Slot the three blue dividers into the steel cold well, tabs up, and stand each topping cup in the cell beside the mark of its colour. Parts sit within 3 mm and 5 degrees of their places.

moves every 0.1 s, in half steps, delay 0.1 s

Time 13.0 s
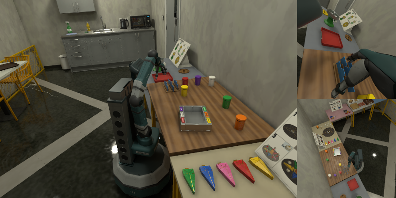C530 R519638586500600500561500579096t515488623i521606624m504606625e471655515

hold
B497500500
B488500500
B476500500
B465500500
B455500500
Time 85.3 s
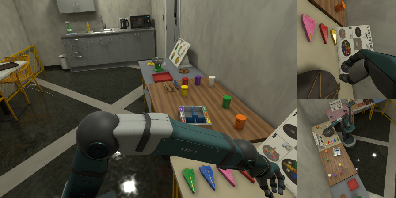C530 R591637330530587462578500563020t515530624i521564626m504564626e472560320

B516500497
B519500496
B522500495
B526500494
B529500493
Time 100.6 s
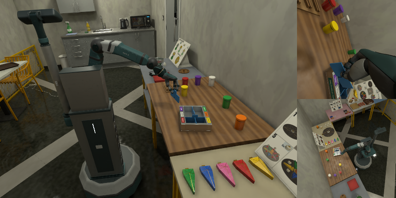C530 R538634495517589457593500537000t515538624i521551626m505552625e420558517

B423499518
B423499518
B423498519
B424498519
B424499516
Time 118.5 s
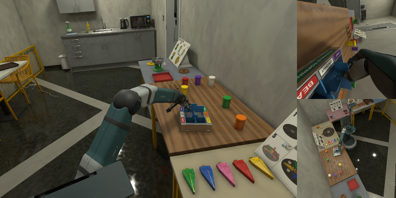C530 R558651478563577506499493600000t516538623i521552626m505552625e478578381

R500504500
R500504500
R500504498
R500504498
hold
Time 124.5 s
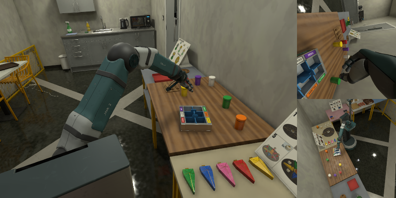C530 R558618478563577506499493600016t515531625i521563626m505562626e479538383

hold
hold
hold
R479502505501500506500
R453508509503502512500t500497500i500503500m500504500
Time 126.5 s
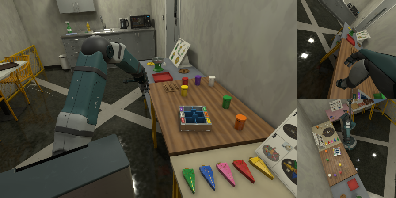C530 R483629492504600501522498597063t515508625i522586626m504586626e457533388

R447510510496504511500
R470504505497502507500
R488500503
hold
hold
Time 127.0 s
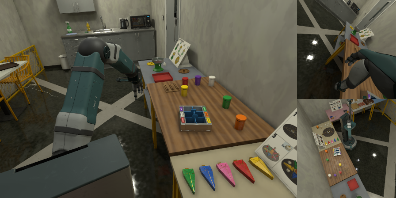C530 R477630493500600500524500597072t515503625i522590626m504590626e455534389

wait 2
B501500499
B505500497
B511500494
B517500490
B523500486
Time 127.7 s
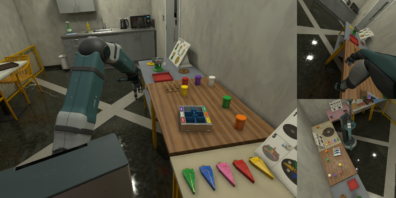C530 R478630495500600500525500597072t515503625i522590626m504590626e454534393

B528500482
B533499478
R502502501 B539499475
B544499474
B548499472
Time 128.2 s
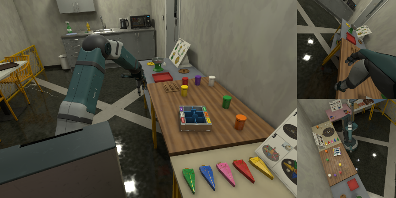C530 R485630508500600500532500595072t515503625i522590626m504590626e453534410

B552498468
B556498465
R500500500 B560498464
B564498462
B567497460
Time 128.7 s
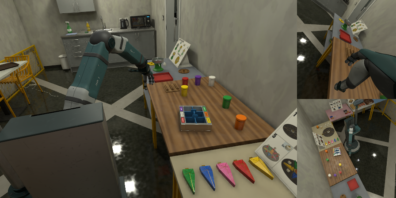C530 R499630532500600500546500589072t515503625i522590626m504590626e453534437

B569497458
B570497458
B572497457
R502500500 B574497456
B574497455
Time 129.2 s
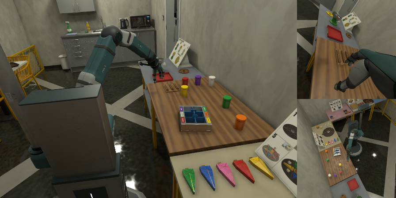C530 R517630554500600500558500581072t515503625i522590626m504590626e459534471

B574497455
B574497455
B573497456
B572497456
B570497457
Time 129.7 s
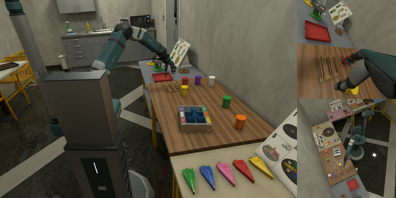C530 R542630577500600499571500570072t515503625i522590626m504590626e470534504

B569497458
B566497460
B563497463
B559498465
B556498468
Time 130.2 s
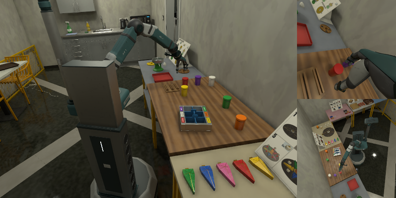C530 R570630594500600499582500557072t515503625i522590626m504590626e485534531

B552498469
R500500500 B548498471
B543498474
B538499478
B533499482
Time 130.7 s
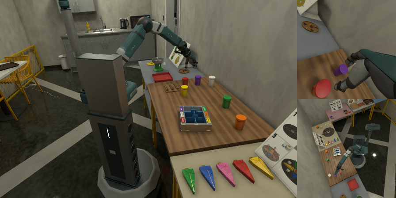C530 R588630602500600499587500549072t515503625i522590626m504590626e498534549

R498498500 B527499484
B522499487
B516499491
B510499494
B505499497
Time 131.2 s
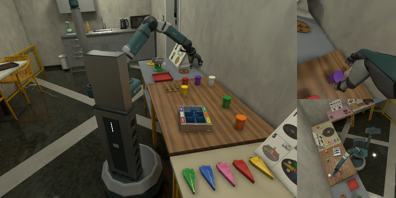C530 R597630606500600499590500544072t515503625i522590626m504590626e504534557

hold
hold
hold
R505510495500502500500t500499500i500502500m500501500 B500500500
R512524491
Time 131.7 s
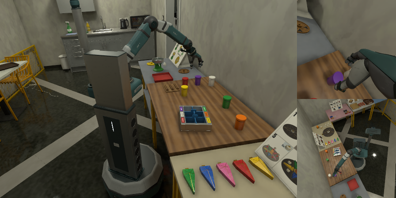C530 R598631606500600500590500544073t515503625i522590626m504590626e504534557

R518534488500504500500
R521540483502506500500
R521546483
R519548485500504500500
R510550491
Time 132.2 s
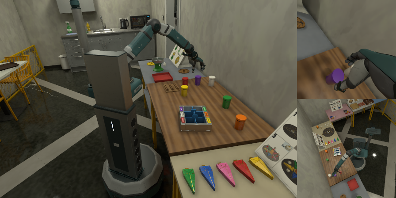C530 R602641603500600500591500541074t515502625i522592626m504591626e511541558

R503548495
R500540498
R500528500
R500516500
hold
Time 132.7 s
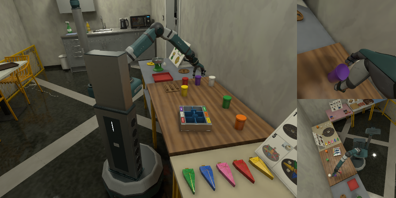C530 R603651602500600500592501540074t515502625i522592626m504591626e514545559

hold
hold
Rt500503500i500497500m500495500
hold
Rt500503500i500497500m500495500
Rt500503500i500497500m500495500
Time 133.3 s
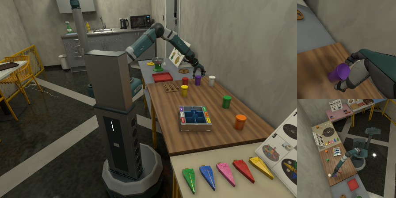C530 R603652602500600500592500540068t515505625i522589626m504586626e514545559

Rt500503500i500497500m500495500
Rt500503500i500496500m500495500
Rt500503500m500495500
Rt500504500i500496500m500494500
Ri500496500m500494500
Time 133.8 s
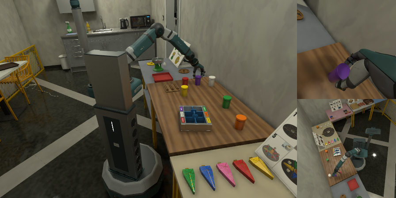C530 R603652602500600500592500540059t515508625i521584626m504579626e514545559

Rt500504500i500496500m500499500
Rt500504500i500496500
Rt500504500i500495500
Rt500499500i500495500
Ri500494500
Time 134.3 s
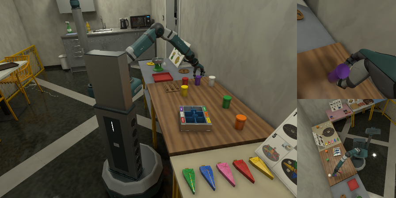C530 R603652602500600500592500540050t515512625i521577626m504577626e514545559

Rt501506499i500497499m500497499
Rt501514499i499495499m500495499
Rt501519497i499492498m500494498
Ri499490499
Ri500488498m500493498
R500486500m500493499
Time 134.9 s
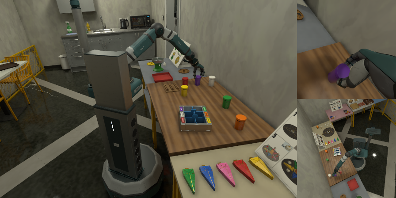C530 R603652602500600500592500540046t515515624i521577626m504576625e514545559

R500462500t501516498
R498436499
R497418495
R491416480500502498500
R484428457500506500500
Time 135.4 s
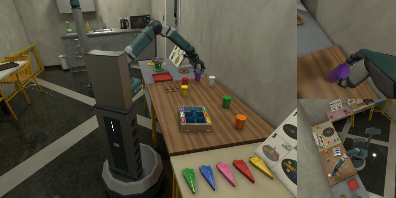C530 R602635600501600500592500539046t515514624i522576625m504575625e508537556

R476450434500510500500
R471474421500512500500
R465492414500514500500
R465498412500514502500
R464498410499514502500
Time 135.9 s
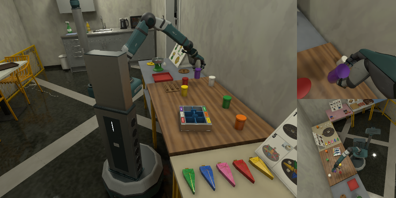C530 R595628582501600501595499530046t515514624i522576625m504575625e498526546

R465498405498514500500
R465498405500516500500
R465498405500516500500
R465500405499518502500
R466500407499518502500
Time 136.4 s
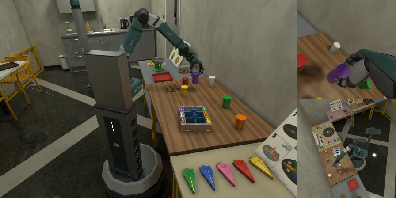C530 R585628558501600501599499516046t515514624i522576625m504575625e488520537

R468500407498518500500
R468498407500518500500
R468500407500520500500
R467500405500520500500
R469500405499522502500
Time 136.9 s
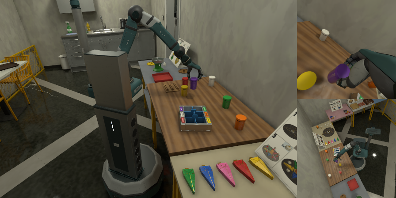C530 R575628531501600501600499496046t515514624i522576625m504575625e481516531

R467500405499522502500
R465502405498522500500
R465500405500522500500
R465500405500524500500
R467500403498524500500
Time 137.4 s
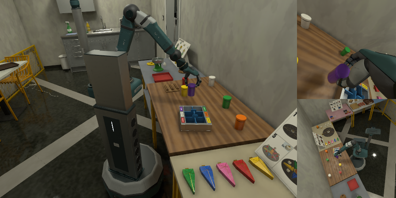C530 R567629510501600501597499477046t515514624i522576625m504575625e475515526

R464502402498524500500
R464502402499524502500
R472510416499520502500
R480520443498512500500
R489520470498506500500
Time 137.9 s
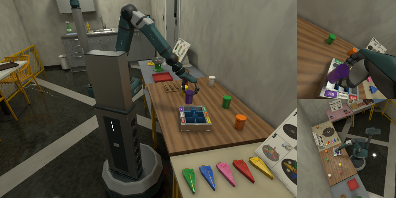C530 R559630488500600501591500458046t515514624i522576625m504575625e475515521

R495510487
hold
hold
hold
hold
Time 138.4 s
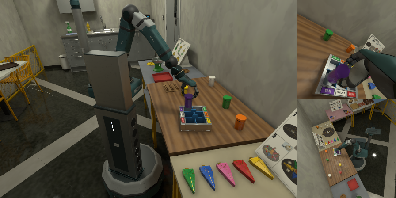C530 R558633485500600500590500457046t515514624i522576625m504575625e476515520

R501508498500502500500
R501518498
R501526498
R501532498
R500536500
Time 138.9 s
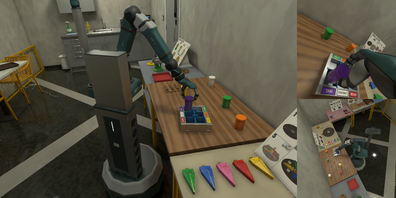C530 R558639484500600500590500456046t515514624i522576625m504575625e480517518

R499536502
R500534502
R500534500
R500528500
R499520502
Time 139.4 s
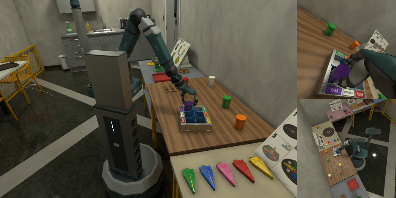C530 R558648485500600500590500456046t515514624i522576625m504574625e487521515

R499510502
hold
R500500500500500500500
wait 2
R500502500
Rt500513499i499492499m501495499
Rt500504500i500497500m500498500
Rt500499500i500501500m500501500
Rt500497500i500503500m500503500
R498504500t500495500i500505500m500505500
Rt500492500i500510500m500513500
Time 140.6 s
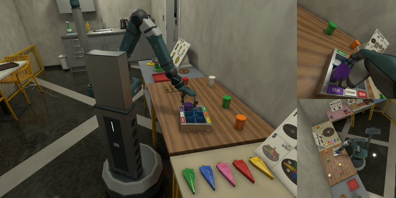C530 R558649485500600500590500456053t515511625i522579626m504578626e488522514

R500500500t500495500i500508500m500509500
Rt500499500i499504500
hold
hold
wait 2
R500474500
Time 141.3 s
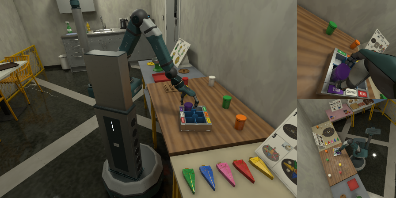C530 R558649485500600500590500456064t515507625i521586626m504587626e488522514

R501448504t500495500i500505500m500505500
R514436525500494500500
R532442548500486500500
R549466569500480500500
R556490581500476500500
